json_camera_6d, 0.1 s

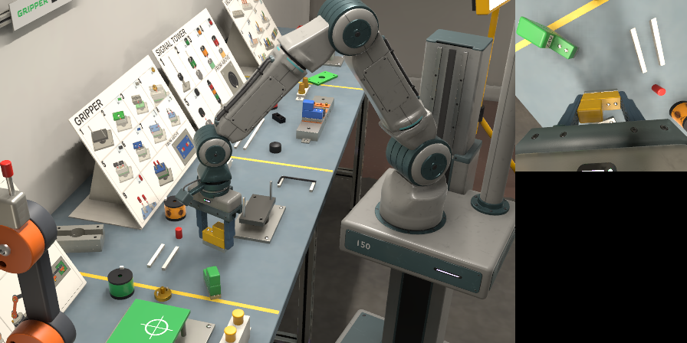R -90 142 1443, 0 87 50, -82 -28 50, 60. Base. Camera 899, 0 -86 -50
{"arm": {"position": [-0.090, 0.142, 1.443], "rotation": [-0.573, 0.410, -0.710, -0.820, -0.284, 0.497], "gripper": 0.060}, "base": [0.000, 0.000, 0.000]}

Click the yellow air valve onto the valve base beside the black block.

{"arm": {"position": [-0.086, 0.092, 1.427], "rotation": [-0.688, 0.363, -0.628, -0.726, -0.342, 0.597], "gripper": 0.050}, "base": [0.000, 0.000, 0.000]}
